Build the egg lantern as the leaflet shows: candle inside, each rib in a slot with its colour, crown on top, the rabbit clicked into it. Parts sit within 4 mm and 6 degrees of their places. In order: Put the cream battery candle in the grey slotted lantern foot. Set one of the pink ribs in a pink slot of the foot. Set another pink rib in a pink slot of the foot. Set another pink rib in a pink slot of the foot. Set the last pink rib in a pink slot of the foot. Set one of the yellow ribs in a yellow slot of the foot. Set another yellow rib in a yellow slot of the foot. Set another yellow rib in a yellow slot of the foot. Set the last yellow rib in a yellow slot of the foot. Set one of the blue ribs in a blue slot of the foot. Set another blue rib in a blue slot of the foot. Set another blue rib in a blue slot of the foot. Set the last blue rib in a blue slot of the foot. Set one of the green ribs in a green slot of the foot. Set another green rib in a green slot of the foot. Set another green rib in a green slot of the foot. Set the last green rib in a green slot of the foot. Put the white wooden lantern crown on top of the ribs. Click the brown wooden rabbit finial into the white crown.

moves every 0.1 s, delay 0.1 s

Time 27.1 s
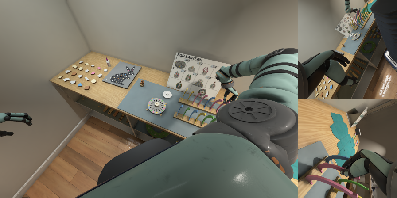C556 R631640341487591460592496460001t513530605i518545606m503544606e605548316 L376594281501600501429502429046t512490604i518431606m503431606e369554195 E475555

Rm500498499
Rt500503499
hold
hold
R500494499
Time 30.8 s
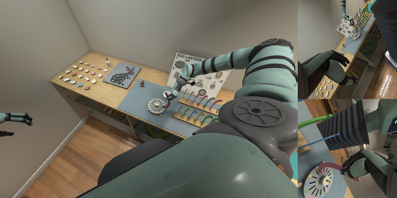C556 R534633344460590513461496408001t513531605i518546605m503543606e597545323 L376594281501600501429502429046t512490604i518431606m503431606e369554195 E475555

hold
R497500500501497499500
R494502501502493497500
R493502502502491497500
R493502502502492498500
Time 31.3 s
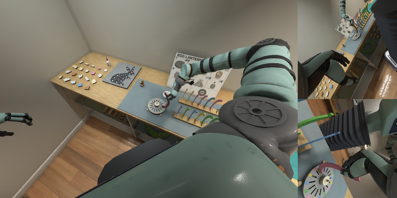C556 R532633345461591513466498406001t513531605i518546605m503543606e595546325 L376594281501600501429502429046t512490604i518431606m503431606e369554195 E475555

R494501501502494498500
R497500499502496499500
R500500499
R501500499
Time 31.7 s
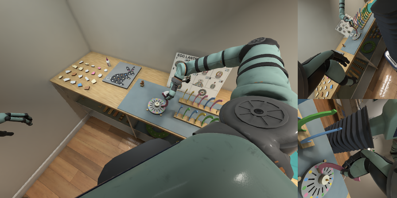C556 R530634345462592511475502403001t513531605i518546605m503543606e592546327 L376594281502600501429502429046t512490604i518431606m503431606e370554194 E475555

hold
hold
R500500499
hold
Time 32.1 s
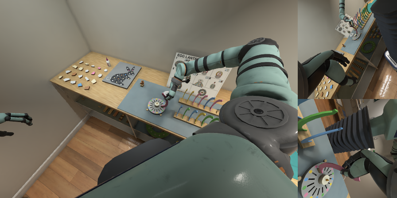C556 R530635345462592512475502403001t513531605i518546605m503543606e591546327 L376594281501600501429502429046t512490604i518431606m503431606e369554195 E475555

hold
hold
hold
hold
